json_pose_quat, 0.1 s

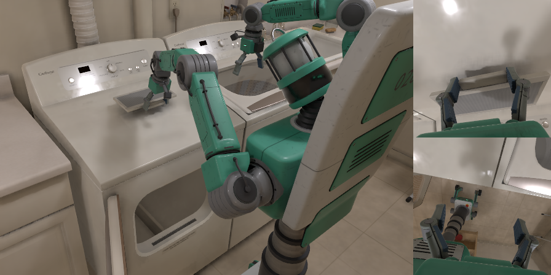R 461 -185 1146, 0 0 -100, 0 -100 0, 116. L 689 97 980, 28 1 -96, -2 100 0, 87. Camera -409 768 1664, 63 -55 -55, -63 -78 6
{"right": {"position": [0.461, -0.185, 1.146], "rotation": [0.000, -1.000, 0.000, 0.001], "gripper": 0.116}, "left": {"position": [0.689, 0.097, 0.980], "rotation": [0.141, -0.012, 0.990, 0.004], "gripper": 0.087}}

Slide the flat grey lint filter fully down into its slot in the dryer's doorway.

{"right": {"rotation": [-0.001, -1.000, 0.001, 0.001]}, "left": {"position": [0.686, 0.097, 0.988], "gripper": 0.069}}
